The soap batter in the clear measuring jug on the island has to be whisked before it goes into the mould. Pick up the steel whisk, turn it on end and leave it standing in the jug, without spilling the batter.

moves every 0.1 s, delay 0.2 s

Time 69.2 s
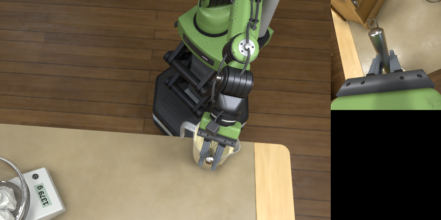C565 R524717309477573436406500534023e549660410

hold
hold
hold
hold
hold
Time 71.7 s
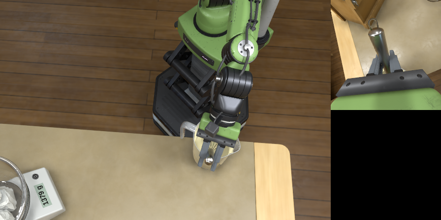C565 R523717309478574436406500534023e548660409

R500499502500500500503
R501499502500500500508
hold
hold
hold
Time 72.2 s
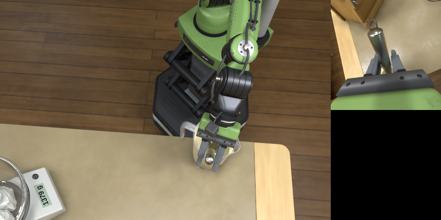C565 R524717309478574436406500534037e548660409

hold
hold
R500498501500500500509
hold
hold
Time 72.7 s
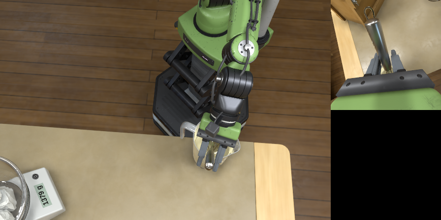C565 R524717309478574436406500534031e548660409

hold
hold
hold
hold
hold
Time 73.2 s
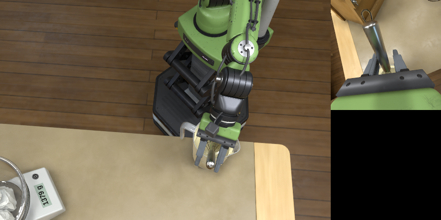C565 R524717309478574437406500534040e548660409

hold
hold
hold
hold
hold
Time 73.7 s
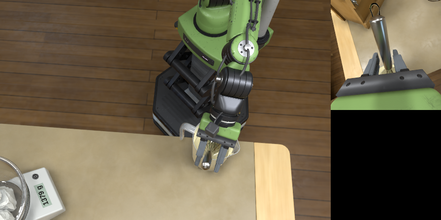C565 R524717309478574437406500534040e548660409

hold
hold
hold
hold
hold
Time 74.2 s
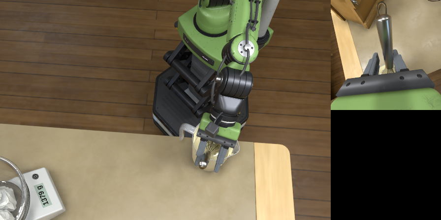C565 R524717309478574437406500534040e548660409

hold
hold
hold
hold
hold
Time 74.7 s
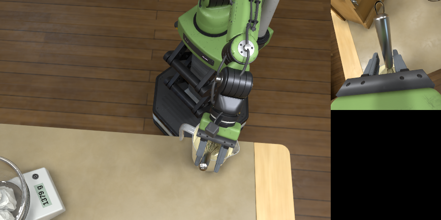C565 R524717309478574437406500534040e548660409

hold
hold
hold
hold
hold
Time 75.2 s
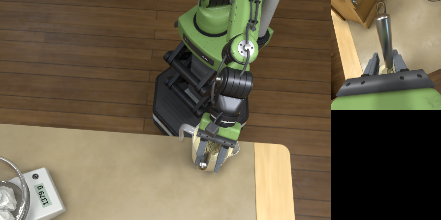C565 R524717309478574437406500534040e548660409

hold
hold
hold
hold
hold
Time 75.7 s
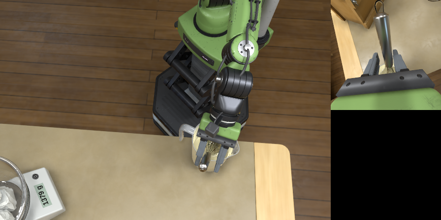C565 R524717309478574437406500534040e548660409

hold
hold
hold
hold
hold
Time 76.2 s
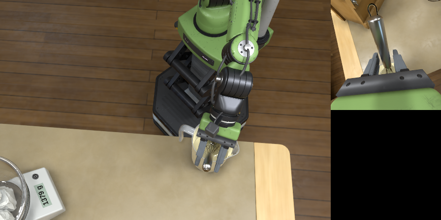C565 R524717309478574437406500534040e548660409

hold
hold
hold
hold
hold
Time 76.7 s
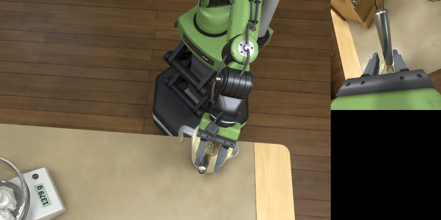C565 R524717309478574437406500534040e548660409

hold
hold
hold
hold
hold
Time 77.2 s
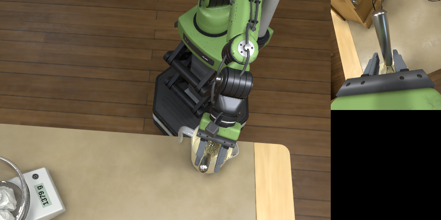C565 R524717309478574437406500534040e548660409

hold
hold
hold
hold
hold
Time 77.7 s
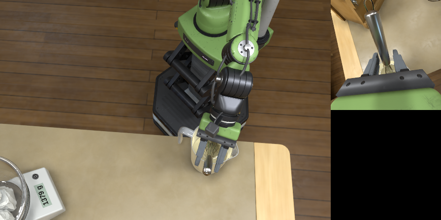C565 R524717309478574437406500534040e548660409

hold
hold
hold
hold
hold
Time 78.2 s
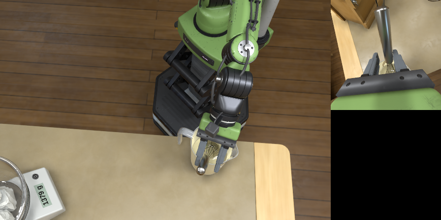C565 R524717309477574437406500534040e548660409

hold
hold
hold
hold
hold
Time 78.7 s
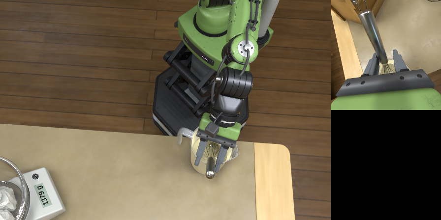C565 R524717309478574436406500534040e548660409

hold
hold
hold
hold
R499495497
